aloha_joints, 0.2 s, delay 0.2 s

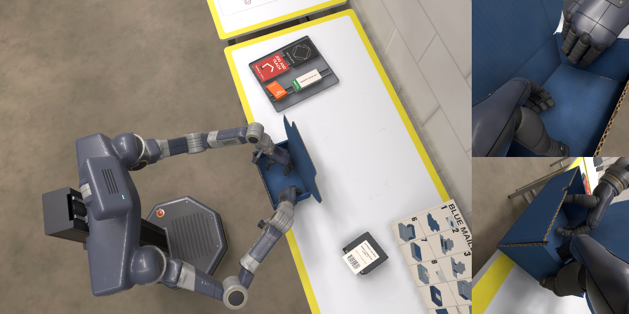R joints 28 69 -70 70 79 -61 -68, 631 -71 842, 48 -5 -88, -1 100 -6, 12, tips 16 35 126, 22 62 128, 4 61 124, -13 59 120, -28 56 111. L joints 15 51 -32 69 47 -78 -2, 611 69 823, -14 -25 -96, -88 47 1, 63, tips 14 4 124, 21 -74 125, 4 -74 125, -12 -76 122, -27 -76 109. Torso joints 466. Base. Camera 468 -375 2353, -1 34 -94, 96 -25 -10
[0.265, 0.888, -0.564, 1.212, 0.816, -1.370, -0.042, 0.66, 0.014, 0.004, 0.124, 0.021, -0.074, 0.125, 0.004, -0.074, 0.125, -0.012, -0.076, 0.122, -0.027, -0.076, 0.109, 0.496, 1.207, -1.218, 1.230, 1.373, -1.058, -1.186, 0.12, 0.016, 0.035, 0.126, 0.022, 0.062, 0.128, 0.004, 0.061, 0.124, -0.013, 0.059, 0.120, -0.028, 0.056, 0.111, 0.466, 0.000, 0.000, 0.000]

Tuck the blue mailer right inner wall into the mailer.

[0.262, 0.884, -0.566, 1.181, 0.821, -1.383, -0.041, 0.65, 0.014, 0.003, 0.125, 0.020, -0.074, 0.125, 0.005, -0.073, 0.125, -0.014, -0.073, 0.123, -0.028, -0.076, 0.109, 0.499, 1.206, -1.215, 1.235, 1.368, -1.050, -1.171, 0.08, 0.042, 0.082, 0.102, 0.025, 0.112, 0.121, 0.003, 0.125, 0.123, -0.017, 0.116, 0.119, -0.040, 0.095, 0.106, 0.466, 0.000, 0.000, 0.000]
